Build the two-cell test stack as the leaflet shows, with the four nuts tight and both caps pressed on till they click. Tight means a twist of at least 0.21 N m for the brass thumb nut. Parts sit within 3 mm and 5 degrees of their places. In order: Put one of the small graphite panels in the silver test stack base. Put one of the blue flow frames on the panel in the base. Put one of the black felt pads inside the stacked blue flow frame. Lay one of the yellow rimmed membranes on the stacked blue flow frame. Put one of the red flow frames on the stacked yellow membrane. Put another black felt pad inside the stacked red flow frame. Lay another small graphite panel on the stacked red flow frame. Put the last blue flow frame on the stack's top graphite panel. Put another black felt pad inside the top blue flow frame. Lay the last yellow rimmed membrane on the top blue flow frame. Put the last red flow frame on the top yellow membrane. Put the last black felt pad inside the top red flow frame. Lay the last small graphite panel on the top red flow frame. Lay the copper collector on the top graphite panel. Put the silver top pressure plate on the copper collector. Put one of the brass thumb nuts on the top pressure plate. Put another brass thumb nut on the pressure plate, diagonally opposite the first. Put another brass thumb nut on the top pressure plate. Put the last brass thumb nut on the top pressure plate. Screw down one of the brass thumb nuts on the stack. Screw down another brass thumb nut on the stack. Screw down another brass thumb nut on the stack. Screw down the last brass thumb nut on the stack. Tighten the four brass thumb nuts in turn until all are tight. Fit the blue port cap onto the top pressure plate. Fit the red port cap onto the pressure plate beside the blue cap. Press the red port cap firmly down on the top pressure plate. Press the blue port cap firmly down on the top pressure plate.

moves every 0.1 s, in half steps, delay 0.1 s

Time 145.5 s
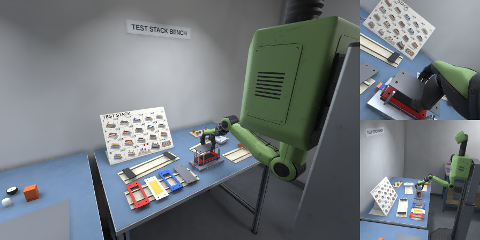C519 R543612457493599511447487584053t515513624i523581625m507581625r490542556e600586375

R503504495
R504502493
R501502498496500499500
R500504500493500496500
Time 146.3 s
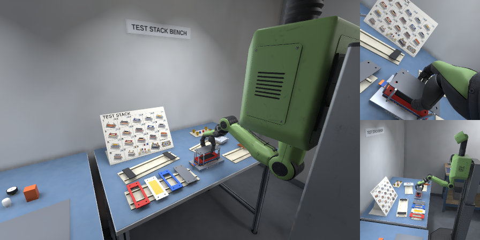C519 R543614457496600507447492585053t515513624i523581625m507581625r490542556e600586376

hold
hold
R500504500505500503500
R501508498510500506500
R501508498
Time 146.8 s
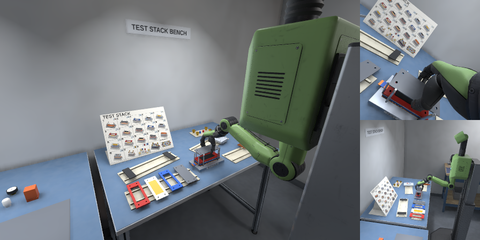C519 R543614457494599510447488584053t515513624i523581625m507581625r490542556e601586374

R501506498
R500508500
R500512500498500499500
R498512500490500492500
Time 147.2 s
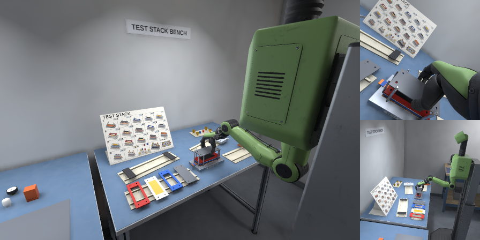C519 R543616457494599510447488584053t515513624i523581625m507581625r490542556e601586373

R497512503483500488500
R499518502486500491500
R499524502493500496500
R500528500
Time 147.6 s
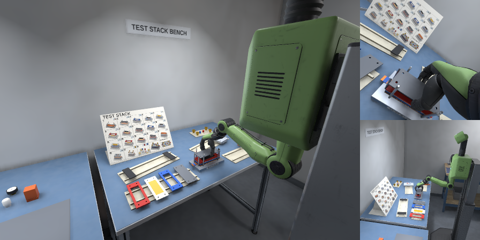C519 R543621457500600501447499585053t515513624i523581625m507581625r490542556e598586378

R500528500
R501522498
R500514500
R500508500
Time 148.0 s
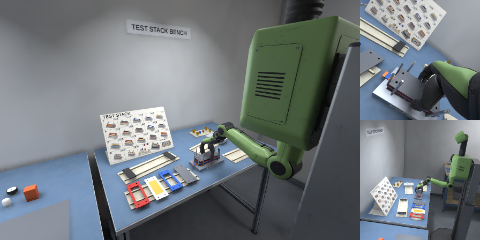C519 R543625457500600501447499585053t515513624i523581625m507581625r490542556e599586377

hold
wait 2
Rt501508500i500496500m500496500
Rt500501500i500500501m500499500
Rt500498500i500502500m500502500
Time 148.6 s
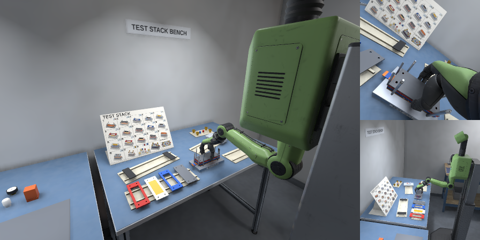C519 R543626457500600501447499585054t515512624i524582626m507581626r490542556e599586377

Rt500497500i500503500m500503500
Rt500496500i500504500m500504500
Rt500494500i500506500m500506500r500499502
Ri500504500r500499505
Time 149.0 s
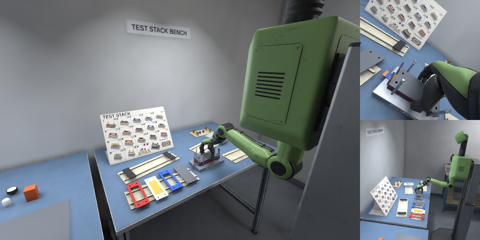C519 R543626457500600501447499585063t515508624i524586626m507586626r490542556e599586377

Rr500500507
Rr500499506
Rr500499505
R500494500
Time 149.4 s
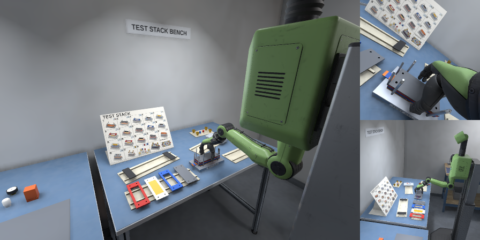C519 R543626457500600501447499585069t515505624i524588626m507589626r490541564e599586377

R500484500r500500502
R500460500
R500430500r500500501
R500422500
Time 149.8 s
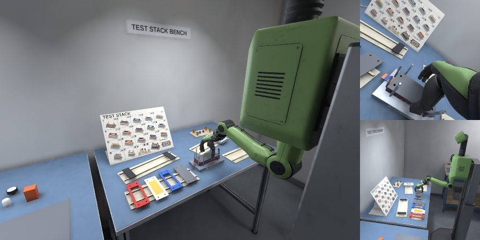C519 R543617457500600501447499585069t515505624i524588626m507589626r490540566e598586378

R498438500
R498464500
R500486500
R500496500
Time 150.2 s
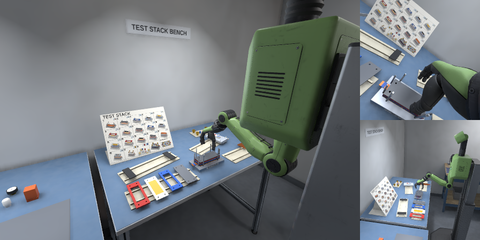C519 R543608457500600501447499585069t515505624i524588626m507589626r490540566e596586381

hold
hold
B500500502
B500500507
B499500515
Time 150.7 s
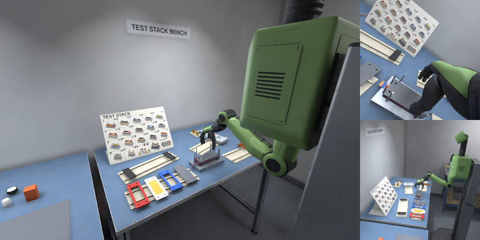C519 R543608457500600501447499585069t515505624i524588626m507589626r490540566e596586381

B499500524
B499500532
R498500500 B499500539
B498500545
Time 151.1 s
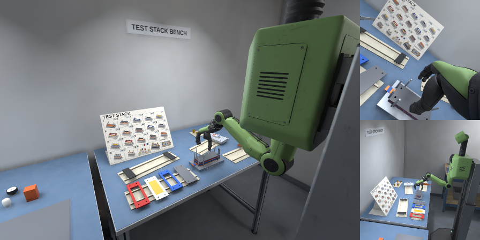C519 R534608454500600501440499580069t515505624i524588626m507589626r490540566e592586383

B498500552
R500500498 B498500558
B497500563
B497500568
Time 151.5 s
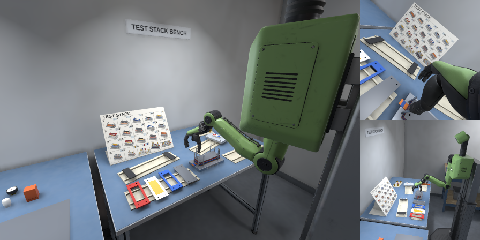C519 R516608445500600501428499569069t515505624i524588626m507589626r490540566e585586384

B497500573
B497500576
B497500579
B497500582
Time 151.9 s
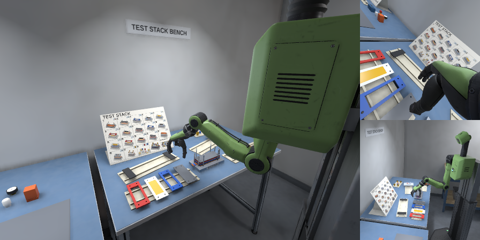C519 R494608429500600501414499552069t515505624i524588626m507589626r490540566e574586385

B497500584
R500500498 B496500584
B496500584
B497500582
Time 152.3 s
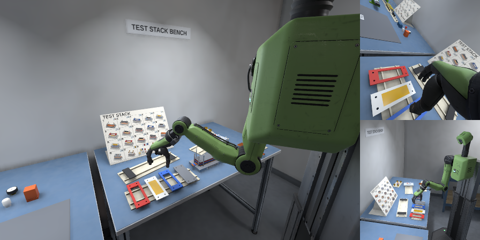C519 R474608405499600500404499529069t515505624i524588626m507589626r490540566e563586382

B497500581
B497500579
B497500576
B497500571
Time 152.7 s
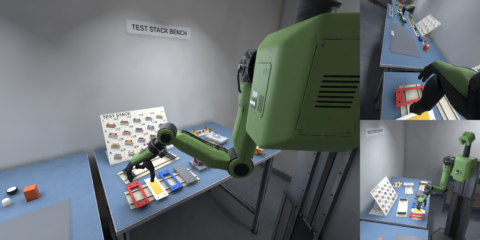C519 R462608378499600500400499505069t515505624i524588626m507589626r490540566e553586378

B497500566
B497500561
B498500556
B498500550
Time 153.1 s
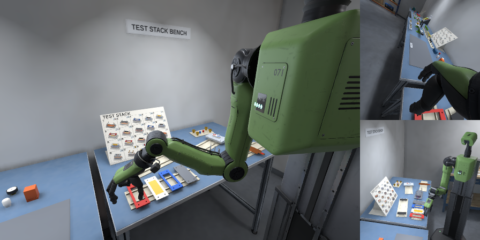C519 R457608355499600500401499485069t515505624i524588626m507589626r490540566e547586373

R500500500 B498500542
B498500535
R500498502 B499500528
B499500520
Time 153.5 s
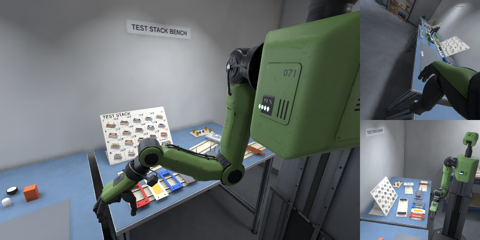C519 R456608340499600500404499473069t515505624i524588626m507589626r490540566e543586369

B500500512
R500500500
hold
hold
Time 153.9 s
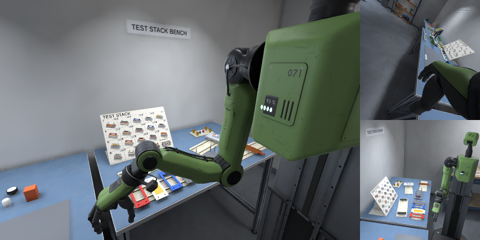C519 R455608336499600500404499470069t515505624i524588626m507589626r490540566e542586368

R506506517501502504500 B500500500
R513516536502506508500
R523526562501510514500
R530534583503510520500
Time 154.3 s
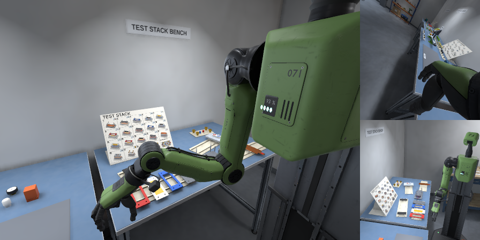C519 R457610341495600501404496473069t515505624i524588626m507589626r490540566e549586377

R539536594503506520500
R541532595502502518500
R543530595504498516500
R543528597503492512500
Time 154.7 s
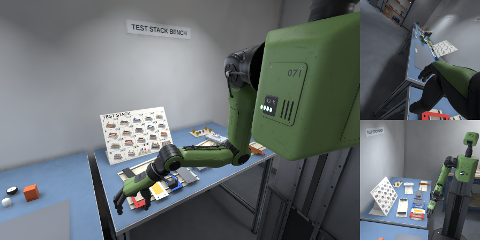C519 R465618362481598503404482477069t515505624i524588626m507589626r490540566e563578404

R545526596500486508500
R545524594499482502500
R545522594497476497500
R543520595495472489500
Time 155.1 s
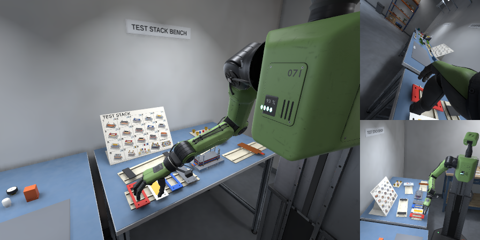C519 R475623382477597501408478466069t515505624i524588626m507589626r490540566e564554434

R543518595495470481500
R541512593496470474500
R538506592495468468500
R533500587496470466500
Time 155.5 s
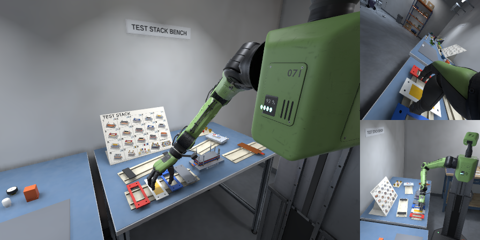C519 R485627403493600493416490447069t515505624i524588626m507589626r490540566e545525451

R523496564499478469500
R515496539499488480500
R508496519500494490500
hold
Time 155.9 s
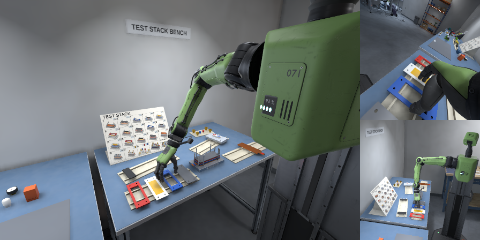C519 R490626415512599492424504435069t515505624i524588626m507589626r490540566e532514452

hold
R500500500502500500500
hold
hold
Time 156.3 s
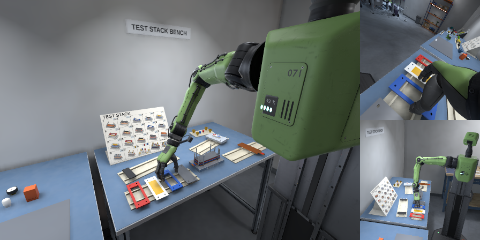C519 R490626415513599492424505435069t515505624i524588626m507589626r490540566e531514451

R502502500500502502500
R502504500502506501500
R502506500502508501500
R502506500505510503500
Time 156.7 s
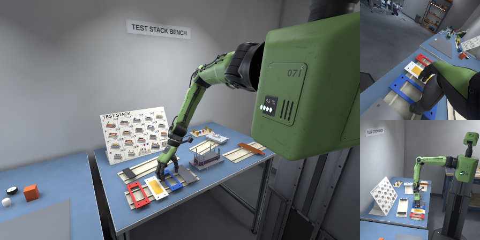C519 R490627415513599493423505437069t515505624i524588626m507589626r490540566e533515452

R502508500507510503500
R502508500507510503500
R501508498507510504500
R501508498507508504500
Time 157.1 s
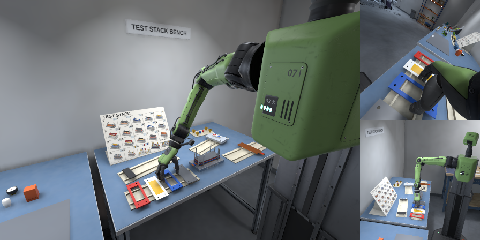C519 R491628416510599497418507443069t515505624i524588626m507589626r490540566e537517452

R502510500506506507500
R502514501502504510500
R502514500501502512500
R502514500500502510500
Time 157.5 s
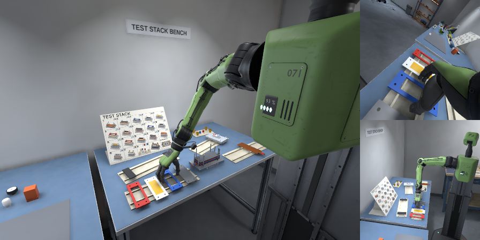C519 R491631416504600499415503447069t515505624i524588626m507589626r490540566e545523451

R502512500500500508500
R500508498499500506500
hold
R500500500
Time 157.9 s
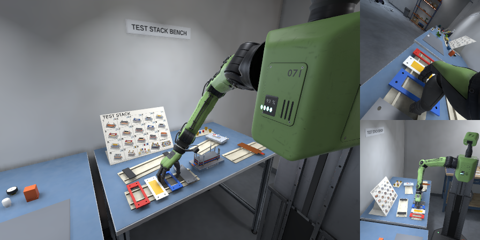C519 R491633416498600499415498448069t515505624i524588626m507589626r490540566e549527450

hold
hold
Rt500509500i500493500m500492500
Rt500512500i500489500m500488500
Rt500512500i500489500m500488500
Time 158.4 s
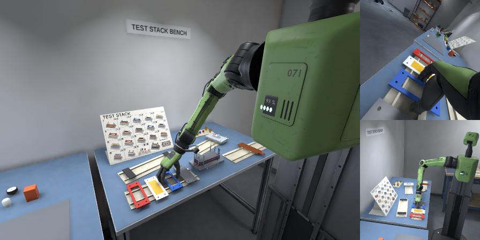C519 R491633416499600499415498448057t515511624i524582626m507583626r490540566e549527450

Rt500501500i500501500m500499500
Rt501507500i500500499m500499499r500500498
Rt501513498i499497499m499497498r500500497
Rt501514498i499494499m499494498
